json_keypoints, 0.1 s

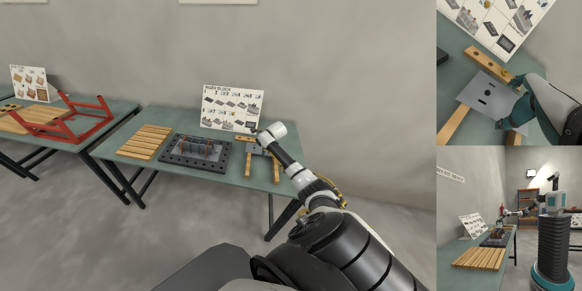R 459 -616 41, 0 0 -100, 70 -71 0, 86, tips 15 -4 124, 24 97 126, 6 97 125, -9 40 66, -21 39 59. Base. Head -32 42. Camera 73 -50 636, 62 -39 -68, -53 -85 1
{"arm": {"points": [459.5, -616.5, 161.0, 422.1, -578.5, 41.1, 496.7, -653.7, 40.9], "thumb": [15.0, -3.9, 124.5], "index": [24.1, 96.8, 125.8], "middle": [6.1, 97.2, 125.1], "ring": [-9.5, 39.7, 65.6], "little": [-21.3, 39.0, 59.5]}, "base": [0.0, 0.0, 0.000], "head": [-0.558, 0.732]}

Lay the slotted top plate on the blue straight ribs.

{"arm": {"points": [461.8, -616.4, 153.1, 424.7, -578.5, 33.2, 499.0, -653.7, 33.0], "thumb": [15.1, -3.8, 124.5], "index": [24.1, 96.9, 125.8], "middle": [6.1, 97.4, 125.1], "ring": [-9.5, 39.7, 65.3], "little": [-20.9, 39.1, 59.1]}}
